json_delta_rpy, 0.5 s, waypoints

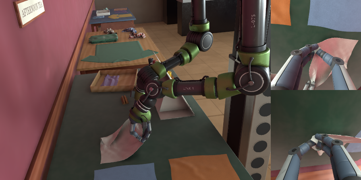R 391 -122 88, 22 15 -96, -18 98 11, 0, tips 0 -5 146, 12 6 147, -12 4 147. L 393 67 95, 0 -3 -100, 100 1 0, 0, tips 0 6 145, 12 -1 147, -12 -3 148. Base. Camera 479 959 743, -8 -90 -42, -99 12 -7

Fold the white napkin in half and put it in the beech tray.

{"right": {"position": {"x": 10.2, "y": -3.5, "z": 47.3}, "rotation": {"roll": 13.1, "pitch": -1.3, "yaw": -16.7}, "thumb": {"thumb_x": 0.0, "thumb_y": 20.2, "thumb_z": -11.4}, "index": {"index_x": 0.0, "index_y": -16.8, "index_z": -7.7}, "middle": {"middle_x": 0.0, "middle_y": -16.3, "middle_z": -8.8}}, "left": {"position": {"x": 11.0, "y": -1.1, "z": 44.0}, "rotation": {"roll": -0.5, "pitch": -2.6, "yaw": 0.5}, "thumb": {"thumb_x": 0.0, "thumb_y": -19.8, "thumb_z": -11.0}, "index": {"index_x": 0.0, "index_y": 16.6, "index_z": -8.7}, "middle": {"middle_x": 0.0, "middle_y": 17.7, "middle_z": -9.5}}, "base": {"forward": 0.0, "left": -0.1, "turn_left": 0.0}}
